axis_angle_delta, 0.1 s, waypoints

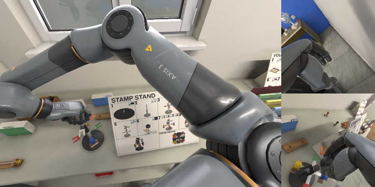R 471 52 201, 0 0 -100, 1 -100 0, 20, tips 16 28 124, 25 65 124, 6 64 125, -14 42 56. L 378 446 262, 0 0 -100, 91 -42 0, 42, tips 16 -18 123, 26 -76 124, 6 -76 124, -13 -40 67. Base. Camera 121 -39 622, 61 -35 -72, -49 -87 0

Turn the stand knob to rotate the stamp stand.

right position: 0.0 0.0 0.7; rotation: -0.34 -0.09 -0.94 0.5; gripper: 0.6; thumb: 0.5 3.3 -1.3; index: -0.1 -1.5 -0.5; middle: 0.0 -1.6 -0.7; ring: 0.0 0.0 0.0
left position: -0.1 0.0 0.0; gripper: 4.2; thumb: 0.0 0.0 0.0; index: 0.0 -0.1 0.0; middle: 0.0 0.0 0.0; ring: 0.0 0.0 0.0
base: 0.0 0.0 0.0
